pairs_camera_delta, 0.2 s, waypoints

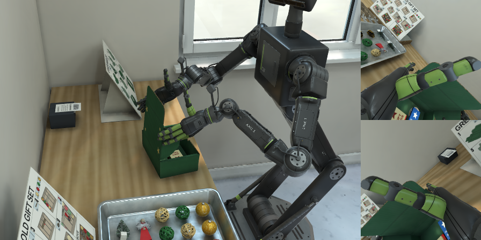R -85 -53 1613, -21 73 -65, -92 7 37, 96, tips 122 2 32, 26 141 100, 7 140 114, -16 137 105, -26 64 112. L -32 3 1520, -74 -5 68, 56 -62 56, 96, tips 122 -1 32, 26 -141 99, 6 -140 113, -17 -140 103, -31 -106 101. Base. Camera 1791, 2 -86 -51

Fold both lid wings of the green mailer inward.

R: position x=+2 y=+5 z=-8 rotation rx=+0.0 ry=+2.6 rz=+1.5 thumb thumb_x=-1 thumb_y=-1 thumb_z=-1 index index_x=+0 index_y=+2 index_z=-3 middle middle_x=-1 middle_y=+1 middle_z=+0 ring ring_x=-1 ring_y=+0 ring_z=+0 little little_x=+3 little_y=-2 little_z=+0 | L: position x=-2 y=-1 z=+2 rotation rx=+0.1 ry=+0.0 rz=+0.0 grip=-1 thumb thumb_x=+0 thumb_y=+1 thumb_z=+0 index index_x=+0 index_y=+0 index_z=+0 middle middle_x=+0 middle_y=+0 middle_z=+0 ring ring_x=+0 ring_y=+0 ring_z=+0 little little_x=+0 little_y=+1 little_z=+1 | base forward=+0 left=+0 turn_left=+0.0
